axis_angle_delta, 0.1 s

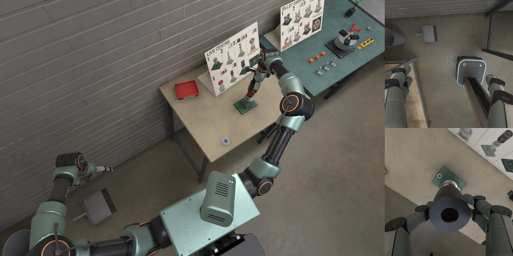R 518 -566 209, -1 0 -100, 74 -68 0, 46, tips 0 -32 145, 12 31 146, -12 30 146. L 411 361 230, 0 0 -100, 0 -100 0, 126, tips 0 75 145, 12 -74 147, -12 -74 147. Base. Camera 39 107 1248, 35 -22 -91, -45 -89 4

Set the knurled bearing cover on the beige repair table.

right position: -1.2 -1.4 2.7; rotation: 0.00 0.03 -1.00 2.0; gripper: 3.1; thumb: 0.0 3.5 -1.4; index: 0.0 -2.8 -0.9; middle: 0.0 -2.6 -0.8
left position: 0.0 0.1 0.0; rotation: -0.55 -0.84 0.00 0.1
base: 0.0 0.0 0.0
